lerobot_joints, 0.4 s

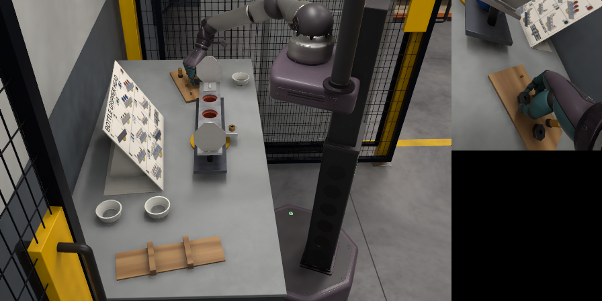R joints 57 103 64 43 -39 67 -105, 570 -250 40, 0 0 -100, 30 96 0, 15, tips 15 26 124, 15 67 125, 6 45 63, -10 43 56, -22 42 51. Torso joints 868. Base. Camera -146 1282 1033, 27 -72 -63, -93 -36 0
{"j1.pos": 57.1, "j2.pos": 102.7, "j3.pos": 64.1, "j4.pos": 42.8, "j5.pos": -38.6, "j6.pos": 66.8, "j7.pos": -104.6, "grip.pos": 16, "thumb_x.pos": 15.0, "thumb_y.pos": 26.0, "thumb_z.pos": 124.4, "index_x.pos": 15.4, "index_y.pos": 67.2, "index_z.pos": 125.4, "middle_x.pos": 6.3, "middle_y.pos": 44.7, "middle_z.pos": 62.7, "ring_x.pos": -10.2, "ring_y.pos": 42.6, "ring_z.pos": 55.9, "little_x.pos": -21.9, "little_y.pos": 41.8, "little_z.pos": 51.0, "t1.pos": 867.6, "forward.pos": 0.0, "left.pos": 0.0, "turn_left.pos": 0.0}

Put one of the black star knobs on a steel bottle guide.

{"j1.pos": 59.7, "j2.pos": 95.6, "j3.pos": 65.3, "j4.pos": 50.8, "j5.pos": -38.8, "j6.pos": 70.0, "j7.pos": -101.3, "grip.pos": 0, "thumb_x.pos": 16.0, "thumb_y.pos": 39.9, "thumb_z.pos": 120.5, "index_x.pos": 17.1, "index_y.pos": 54.1, "index_z.pos": 121.8, "middle_x.pos": 6.3, "middle_y.pos": 44.7, "middle_z.pos": 62.7, "ring_x.pos": -10.2, "ring_y.pos": 43.5, "ring_z.pos": 55.4, "little_x.pos": -21.4, "little_y.pos": 41.2, "little_z.pos": 51.1, "t1.pos": 866.5, "forward.pos": -0.1, "left.pos": -0.1, "turn_left.pos": 0.0}
